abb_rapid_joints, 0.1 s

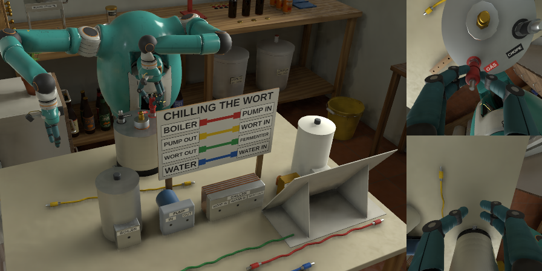R joints 79 98 -79 104 -78 77 18, 391 -453 973, 0 0 -100, -100 -9 0, 21, tips 0 -20 146, 12 19 147, -12 18 146. L joints 102 25 -67 100 -83 96 -34, 342 -63 1041, 1 2 -100, -65 -76 -2, 14, tips 0 16 144, 12 -16 146, -12 -15 145. Torso joints 487. Base. Camera 1815 -509 1877, -76 35 -55, 40 91 2
T_ROB_R: MoveAbsJ [78.8,98.1,-79.3,104.3,-78.4,77.1,17.5], vmax, fine, tool0;
T_ROB_R: g_MoveTo 21.1;
T_ROB_R: Set_thumb [0.0,-19.9,145.5];
T_ROB_R: Set_index [11.5,18.5,147.0];
T_ROB_R: Set_middle [-11.5,18.1,146.2];
T_ROB_L: MoveAbsJ [101.9,25.3,-67.2,100.1,-82.5,96.1,-33.8], vmax, fine, tool0;
T_ROB_L: g_MoveTo 14.2;
T_ROB_L: Set_thumb [0.0,16.0,144.4];
T_ROB_L: Set_index [11.5,-15.6,145.7];
T_ROB_L: Set_middle [-11.5,-15.1,145.4];
Set_torso [487.0];
Set_base [0.0,0.0,0.0];

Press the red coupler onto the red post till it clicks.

T_ROB_R: MoveAbsJ [78.9,98.2,-79.3,104.5,-78.4,77.1,17.6], vmax, fine, tool0;
T_ROB_R: g_MoveTo 21.2;
T_ROB_R: Set_thumb [0.0,-20.1,145.5];
T_ROB_R: Set_index [11.5,18.6,146.9];
T_ROB_R: Set_middle [-11.5,18.2,146.2];
T_ROB_L: MoveAbsJ [102.2,25.2,-66.9,99.7,-82.2,96.4,-33.8], vmax, fine, tool0;
T_ROB_L: g_MoveTo 0.1;
T_ROB_L: Set_thumb [0.0,-6.6,133.6];
T_ROB_L: Set_index [11.5,3.0,138.1];
T_ROB_L: Set_middle [-11.5,2.1,138.1];
